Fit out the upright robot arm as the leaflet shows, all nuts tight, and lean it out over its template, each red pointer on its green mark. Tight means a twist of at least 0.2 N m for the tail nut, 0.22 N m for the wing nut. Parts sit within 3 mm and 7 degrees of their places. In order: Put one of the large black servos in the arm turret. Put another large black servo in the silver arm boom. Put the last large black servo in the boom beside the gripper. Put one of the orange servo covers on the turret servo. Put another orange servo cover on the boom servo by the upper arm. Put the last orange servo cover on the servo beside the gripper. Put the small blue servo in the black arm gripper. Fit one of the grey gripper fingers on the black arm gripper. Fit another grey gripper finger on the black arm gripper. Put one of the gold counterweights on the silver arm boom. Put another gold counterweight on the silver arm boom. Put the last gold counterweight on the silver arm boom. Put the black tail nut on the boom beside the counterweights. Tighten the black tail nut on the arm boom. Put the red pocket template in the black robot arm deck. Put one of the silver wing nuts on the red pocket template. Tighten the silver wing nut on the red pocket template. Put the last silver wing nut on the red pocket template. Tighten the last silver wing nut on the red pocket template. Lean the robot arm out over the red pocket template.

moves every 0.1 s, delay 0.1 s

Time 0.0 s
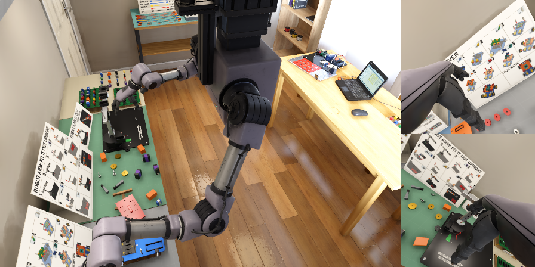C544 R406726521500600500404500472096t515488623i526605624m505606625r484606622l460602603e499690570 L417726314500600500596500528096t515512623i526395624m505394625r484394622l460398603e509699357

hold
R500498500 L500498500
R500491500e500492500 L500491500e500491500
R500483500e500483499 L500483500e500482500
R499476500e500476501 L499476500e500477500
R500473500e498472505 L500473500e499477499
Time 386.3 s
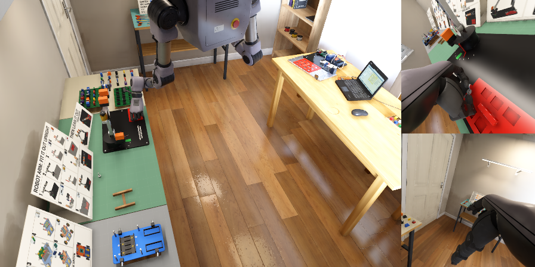C544 R498680689453586519464462585096t515488623i526605624m505606625r484606622l460602603e571691603 L400782571501600505513495599007t516469608i522438609m505457574r489460566l473463559e453691548

L499499498500562501500
L498499499500561501500t499500500
L498499499501561501500i500501500
L498499500501562501500
L498499500501560501500
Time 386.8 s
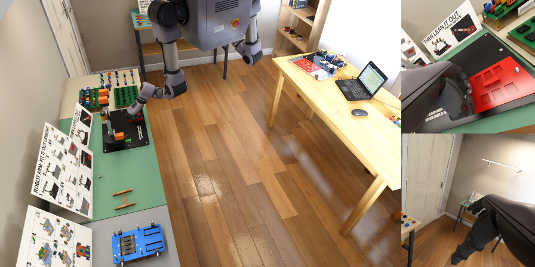C544 R498680689453586519464462585096t515488623i526605624m505606625r484606622l460602603e571691603 L399782570506600501594494532008t515470608i522437610m505457574r489460566l473463559e469693528

L499499501501553501500i500501500
L499499501501548500500
L499498501501544500500
L499497502501540500500
L500496501501539500500
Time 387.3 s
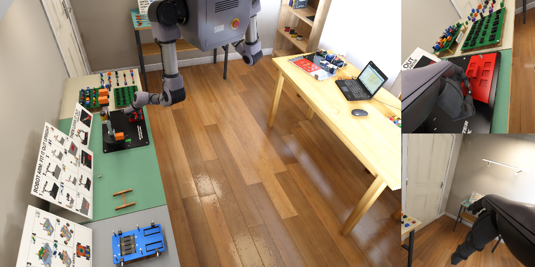C544 R498680689453586519464462585096t515488623i526605624m505606625r484606622l460602603e571691603 L398782570505600496583494444008t515470608i522437610m505457574r489460566l473463559e469692511

L500497502500540500500i500502499
L500498502500542500500
L500499502500544499500
L501502501500549499500i500502499
L501503501500551499500
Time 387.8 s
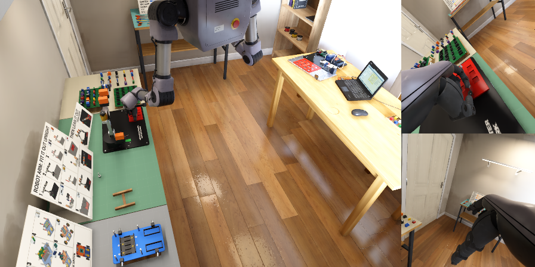C544 R498680689453586519464462585096t515488623i526605624m505606625r484606622l460602603e571691603 L398781571500600494521494403008t515470608i522437610m505457574r489460566l473463559e456691505

L500500500500523498500
L500494498500481498500
L501492497500457499500t500499500i500499500
L501492497500452500500
L500493499500453500500
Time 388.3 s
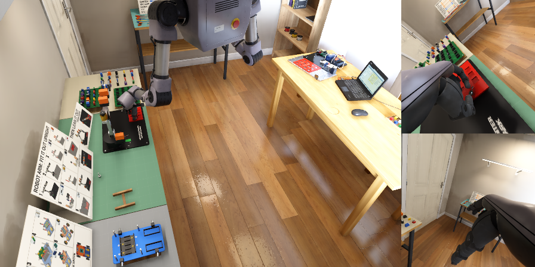C544 R498680688453586519464462585096t515488623i526605624m505606625r484606622l460602603e571691603 L398779570502600494528494404007t515470608i522438609m505457574r489460566l473463559e453690503

L501496499500454501500
L501499499500456501500
L502500500500457501500
L502500500499454501500
L502500500499452501500
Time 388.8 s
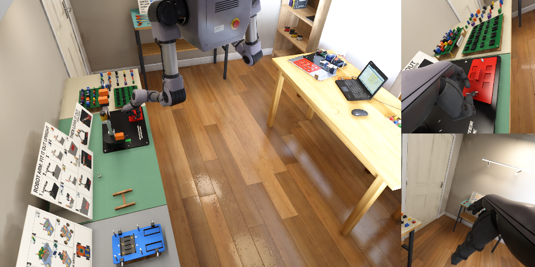C544 R498680689453586519464462585096t515488623i526605624m505606625r484606622l460602603e571691603 L398777570506600498589494454007t516470609i522438609m505457574r489460566l473463559e469691508

L502500500499447501500
L501500500499443501500
L502500501499440501500
L502499501498441501500
L502499502498440500500
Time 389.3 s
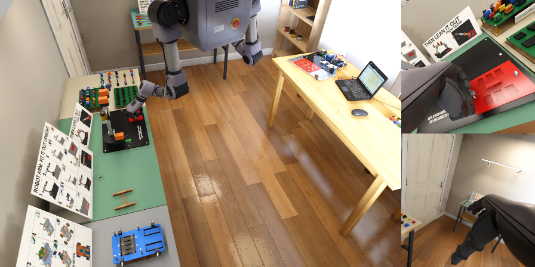C544 R498680689453586519464462585096t515488623i526605624m505606625r484606622l460602603e571691603 L400778570505600504586493550007t516470609i522438609m505457574r489460566l473463559e472693525

L501499502498440500500
L501499502498440500500
L500499502498441500500
L500500502498454499500
L499501500498474499500
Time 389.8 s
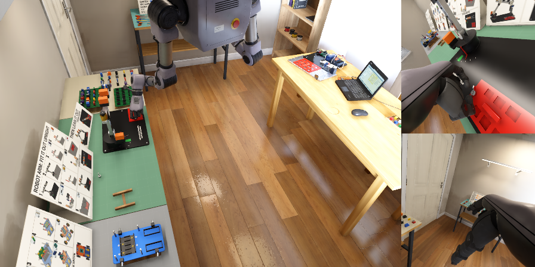C544 R498680689453586519464462585096t515488623i526605624m505606625r484606622l460602603e571691603 L400778571499600506498494600007t516470609i522438609m505457574r489460566l473463559e456692545

L501507499499488499500
L500512499
L499511500500499500500
L499504500
hold
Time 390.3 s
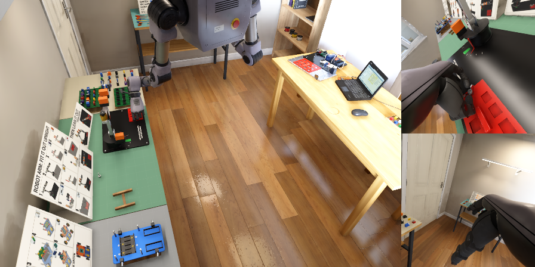C544 R498680689453586519464462585096t515488623i526605624m505606625r484606622l460602603e571691603 L400782571499600505482495598007t516470609i522438609m505457574r489460566l473463559e449689550

hold
L500500499500525500500
L500500499500549500500
L502501498500560500500
L499500499500562501500
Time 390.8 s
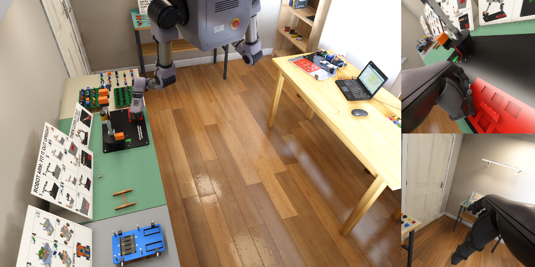C544 R498680689453586519464462585096t515488623i526605624m505606625r484606622l460602603e571691603 L400782571502600505526494596008t516470609i522437609m505457574r489460566l473463559e455691546

L498500499500562501500
L498500500500560501500
L498499500501561500500
L499499501501560500500i500501501
L499499502501556501500
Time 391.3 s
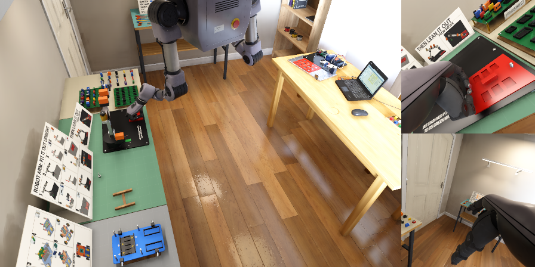C544 R498680688453586519464462585096t515488623i526605624m505606625r484606622l460602603e571691603 L399782570506600500598494520008t516470609i522437610m505457574r489460566l473463559e470693525

L499499502502551501500i500501500
L499498502502546500500
L499497502501542500500
L499497501500540500500
L499497501500540500500i500502499
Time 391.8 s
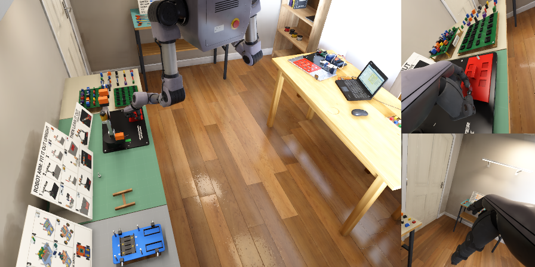C544 R498680689453586519464462585096t515488623i526605624m505606625r484606622l460602603e571691603 L398781570504600496578495438008t516469609i522436610m505457574r489460566l473463559e468692510

L500498501500542499500
L500499502501543499500
L500501502500546499500
L501503502500551499500i500502499
L501501501501537499500i500502499
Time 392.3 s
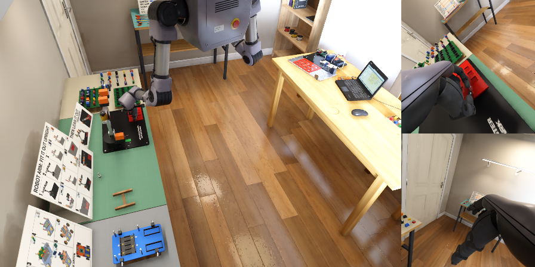C544 R498680689453586519464462585096t515488623i526605624m505606625r484606622l460602603e571691603 L398781571500600494510494401008t516470609i522438610m505457574r489460566l473463559e454690505

L500496499501499499500
L500492498499464499500i500499500
L502492498499452499500t499499499
L501493499500451500500
L500495499500454501500
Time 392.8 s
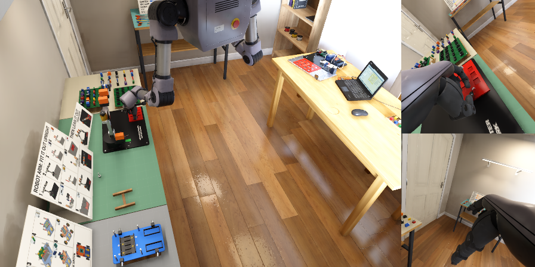C544 R498680689453586519464462585096t515488623i526605624m505606625r484606622l460602603e571691603 L398778570503600494537494407007t516469608i522438609m505457574r489460566l473463559e456690504

L501498498500455501500
L502500498500457501500
L502501499499456501500
L502500500499453501500
L501500501499449501500
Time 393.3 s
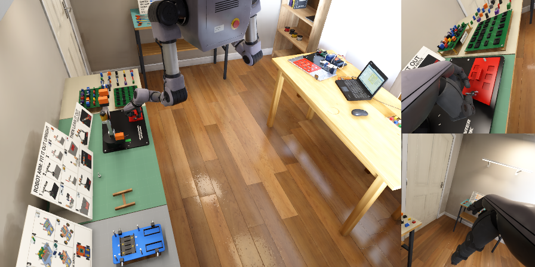C544 R498680689453586519464462585096t515488623i526605624m505606625r484606622l460602603e571691603 L399777570506600498593493464007t515469608i522438609m505457574r489460566l473463559e471692510

L501500500499445501500
L501500501499441501500
L502500501499440501500
L501499501499439501500
L501499501498441501500
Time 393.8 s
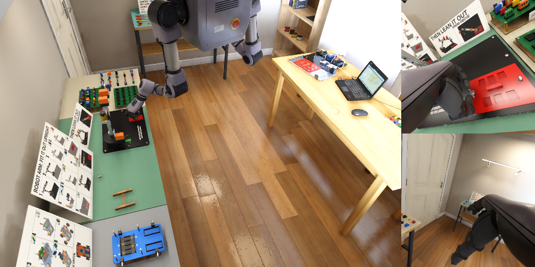C544 R498680689453586519464462585096t515488623i526605624m505606625r484606622l460602603e571691603 L400778570505600505579493561007t515469608i522438609m505457574r489460566l473463559e470693528

L501499502498441500500
L501499502498440499500
L500499501498446499500
L500501501498465499500
L501505500499483499500
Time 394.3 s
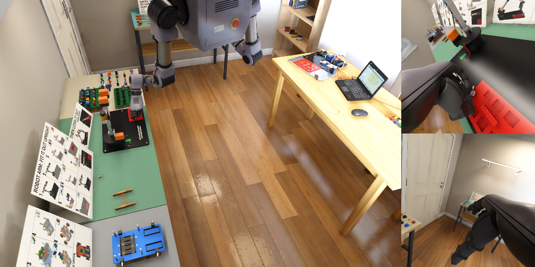C544 R498680689453586519464462585096t515488623i526605624m505606625r484606622l460602603e571691603 L400778571499600506491494599007t515469608i522438609m505457574r489460566l473463559e454691546

L501510499499493500500
L499511499
L500507500
hold
hold
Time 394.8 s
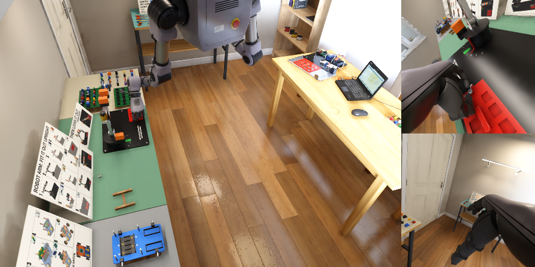C544 R498680689453586519464462585096t515488623i526605624m505606625r484606622l460602603e571691603 L400782571499600505481495598007t515469608i522438609m505457574r489460566l473463559e449689550

L500500499500523500500
L499501498500547500500
L501502497500557500500
L500501498500558500500
L499500498500559500500
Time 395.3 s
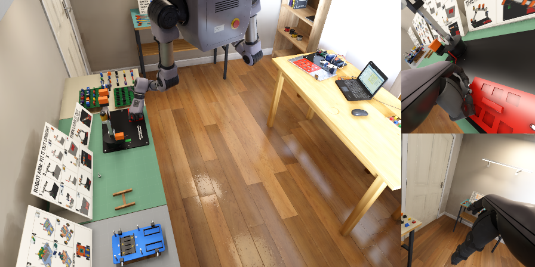C544 R498680689453586519464462585096t515488623i526605624m505606625r484606622l460602603e571691603 L400782570503600505543494590008t516470608i522437609m505457574r489460566l473463559e458692544

L499500499500557501500t500500501
L498499499501556501500
L498499500501557500500
L498500501501557500500i500501500
L499500501502556501500t499500500
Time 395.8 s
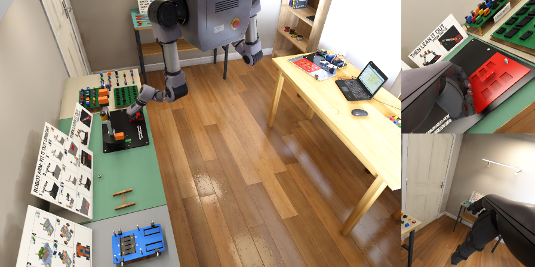C544 R498680688453586519464462585096t515488623i526605624m505606625r484606622l460602603e571691603 L399782569506600499599494508008t516470609i522437610m505457574r489460566l473463559e471693523

L499499501503550504500
L500499502504542506500
L500500502505537507500i500502500
L500500501506533506500
L500500500505529504500i500502499
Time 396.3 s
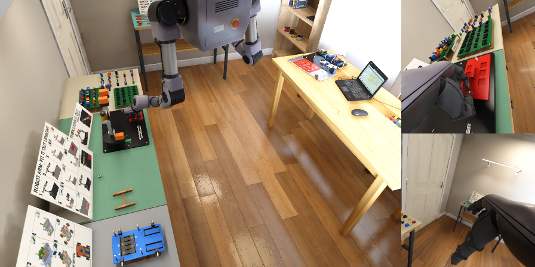C544 R498680688453586519464462585096t515488623i526605624m505606625r484606622l460602603e571691603 L398782570497600502574503432009t515470609i522437610m505457574r489460566l473463559e468692508

L500500500503528502500t500499499
L500500501501527501500i500503498
L501500502500526500500
L501500502500525499500t498498499
L501500500500496500500t497497499
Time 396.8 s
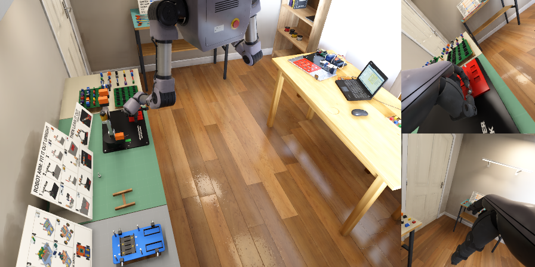C544 R498680688453586519464462585096t515488623i526605624m505606625r484606622l460602603e571691603 L397782570496600507533508406010t518472609i522436611m505457574r489460566l473463559e458690502

Li500504498
Lt496496499i500503498
Lt498497499
Lt498496499
L500500500500501500500
L501500501500507499500
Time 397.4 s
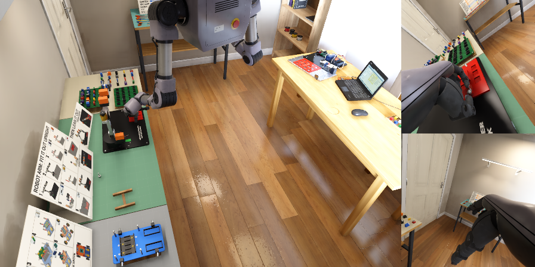C544 R498680689453586519464462585096t515488623i526605624m505606625r484606622l460602603e571691603 L398782570495600507541508409009t515471608i522437610m505457574r489460566l473463559e459690502

L501500501501512499500
L501500501501510499500t498496499
hold
hold
Li500504499
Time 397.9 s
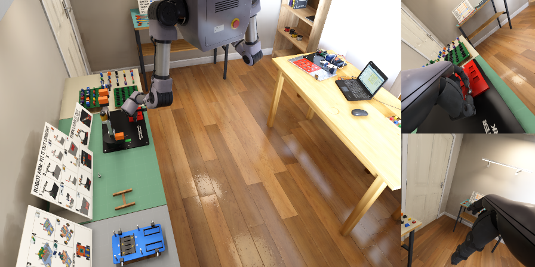C544 R498680689453586519464462585096t515488623i526605624m505606625r484606622l460602603e571691603 L398782570498600508530509405009t516471609i522437610m505457574r489460566l473463559e455689501

Lt498496499
hold
L502500501t498495498i500504498
hold
L502500501500501500500
L502500501500506500500
L501500501500510500500
L501499501500508500500
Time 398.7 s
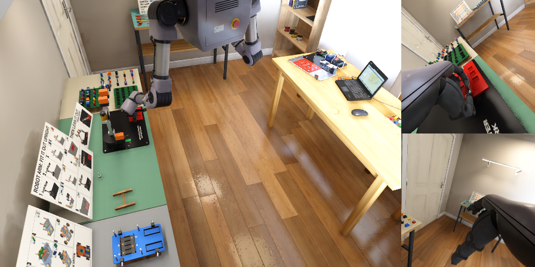C544 R498680689453586519464462585096t515488623i526605624m505606625r484606622l460602603e571691603 L398782570498600508526509404009t515470609i522437610m505457574r489460566l473463559e454689501

Lt498494498
hold
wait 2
L501500500500500500500t498494497i500504497
hold
hold
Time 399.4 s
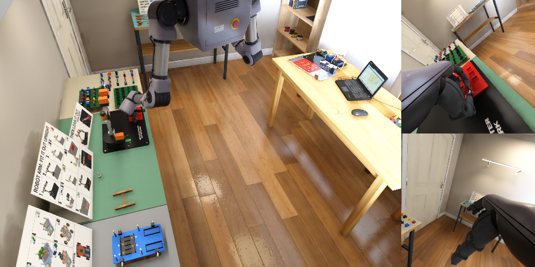C544 R498680689453586519464462585096t515488623i526605624m505606625r484606622l460602603e571691603 L398782570498600508522509403009t515470609i522437610m505457574r489460566l473463559e452689501

Lt498494497
Lt498496498i500503498
hold
L501499501499499499500
L501498501497494498500
L502496501494487498500t498497498
L501492501491479497500i500502498
L502485496492473497500t500498498
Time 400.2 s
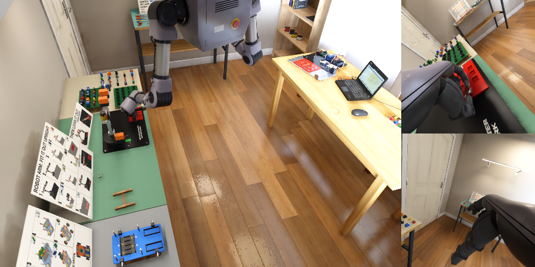C544 R498680689453586519464462585096t515488623i526605624m505606625r484606622l460602603e571691603 L398782570500600504531504405008t514470608i522437609m505457574r489460566l473463559e456690502

L507473482495471499500
L512467465497472501500t501502501i500499500
L514471452499476501500t502504502i500498502
L514475446500478502500i500497502
L514480444500480502500
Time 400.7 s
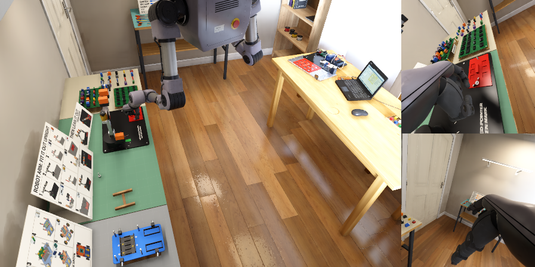C544 R498680689453586519464462585096t515488623i526605624m505606625r484606622l460602603e571691603 L403769557503600496572495431008t514469607i522437608m505456574r489460566l473463559e471685491

L513483442500480501500
L511487441500479501500
L509490441500478502500
L508494440500478502500
L505498438500477501500
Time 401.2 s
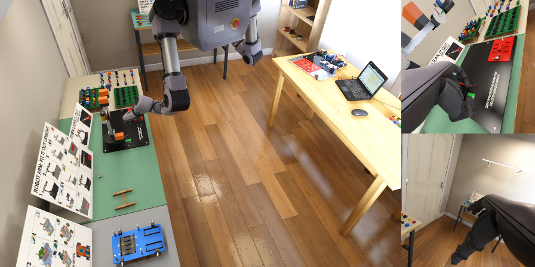C544 R498680689453586519464462585096t515488623i526605624m505606625r484606622l460602603e571691603 L409761527503600497592497462011t516472608i522435610m505457574r489460566l473463559e477669468

L501500437500475501500
L496502437500473501500
L490507441500473501500
L482510443500472502500
L474512447500471502500
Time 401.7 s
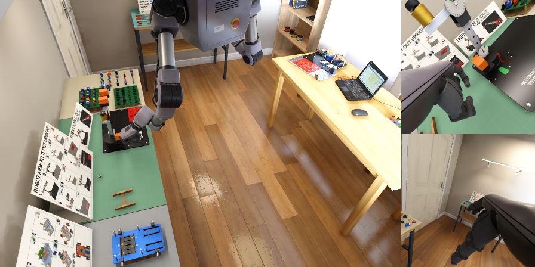C544 R498680689453586519464462585096t515488623i526605624m505606625r484606622l460602603e571691603 L409762494502600499600498508011t516472608i522435610m505456574r489460566l473463559e470654455

L467512451499470501500
L461512457499470500500
L459512463500472501500
L460511471500475501500
L464509477499478500500
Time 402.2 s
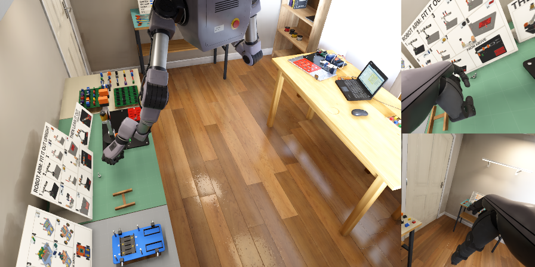C544 R498680689453586519464462585096t515488623i526605624m505606625r484606622l460602603e571691603 L391768469501600500582500557011t516472608i522435610m505456574r489460566l473463559e456657457

L467508484499481500500
L475507489500484500500
L484507494500488500500
L491506497499492500500
L496504499499495500500
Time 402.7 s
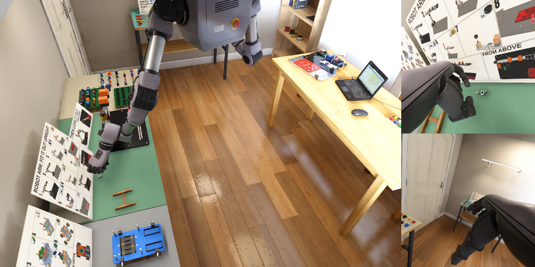C544 R498680689453586519464462585096t515488623i526605624m505606625r484606622l460602603e571691603 L376772460500600500560500580011t516472608i522435610m505456574r489460566l473463559e445664464

L498502499
L499500499500499500500
hold
hold
hold
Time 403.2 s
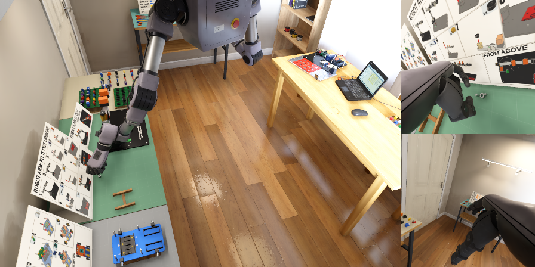C544 R498680689453586519464462585096t515488623i526605624m505606625r484606622l460602603e571691603 L375773459500600500555500583011t516472608i522435610m505456574r489460566l473463559e444666466

L497507502
L494514503
L494519503
L495520502500499501500
L498519502
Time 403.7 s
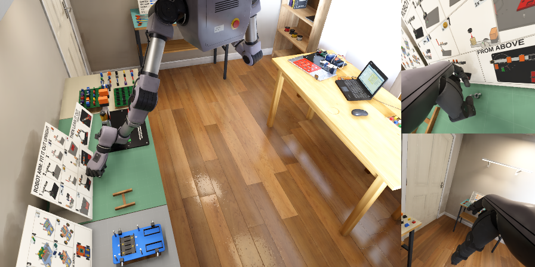C544 R498680689453586519464462585096t515488623i526605624m505606625r484606622l460602603e571691603 L373779460500600500555500583011t516472608i522435610m505456574r489460566l473463559e443671472

L500516501
L500512500
L500507500500500500500
L500503500
hold
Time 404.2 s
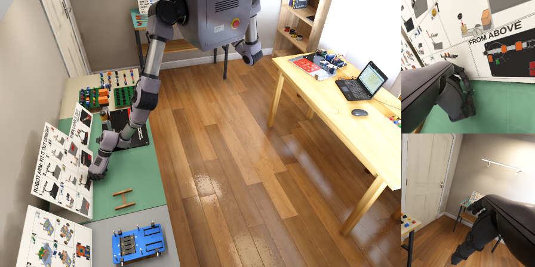C544 R498680689453586519464462585096t515488623i526605624m505606625r484606622l460602603e571691603 L373786461500600500555500584011t516472608i522435610m505456574r489460566l473463559e442677481

hold
Lt500496500i500502500
Lt500493500i500505500
hold
Lt500497500i500505500
Lt500499500i500505500
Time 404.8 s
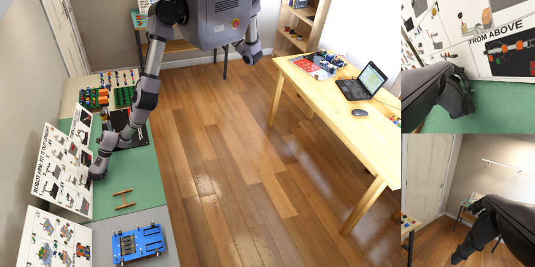C544 R498680689453586519464462585096t515488623i526605624m505606625r484606622l460602603e571691603 L373786461500600500555500584003t516466608i522439610m505457574r489460566l473463559e442678481

Lt500499500
Lt500498500i500501500
Lt500500499i500502499
Lt501498498i500504498m500500498r500500498l500500498
L500501500m500500497r500500497
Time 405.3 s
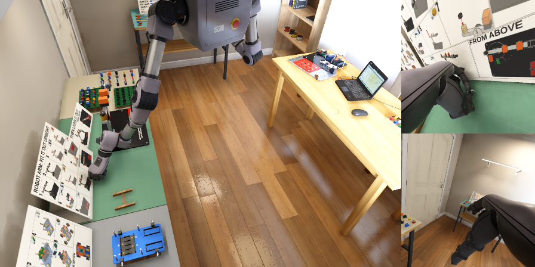C544 R498680689453586519464462585096t515488623i526605624m505606625r484606622l460602603e571691603 L373786461500600500555500584000t515465609i522443610m505456574r489460566l473463559e442678481

Lt501496498i500504498m500500497l500500497
Lm500500497r500500497
Lm500500497r500500497l500500498
Lt501495498i500504498m500500497l500499498
Lt501494498i500505498m500500497r500499497
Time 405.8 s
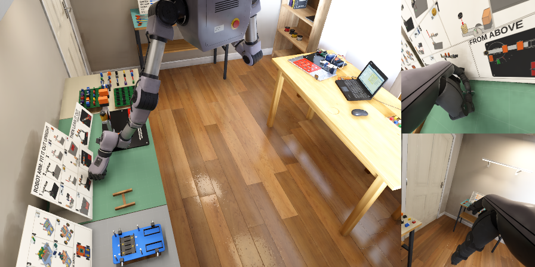C544 R498680689453586519464462585096t515488623i526605624m505606625r484606622l460602603e571691603 L373786460500600500555500584000t516466608i522444609m505456569r489460561l473462556e442678481

L500499501m500500497l500499498
L500492500t501493497i500506497m500500497r500499497l500499498
L503485501
L513482507t501493497i499507496m500499498r500499498l500499498
L526484518500499500500
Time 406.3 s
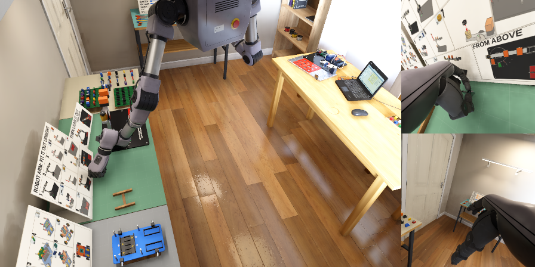C544 R498680689453586519464462585096t515488623i526605624m505606625r484606622l460602603e571691603 L374781461500600500555500584000t515465608i522444610m505456565r488459557l472461553e443675477

L537491528500497500500
L543496536500495500500
L545499542501494500500
L542499544501493499500
L538499546500492499500
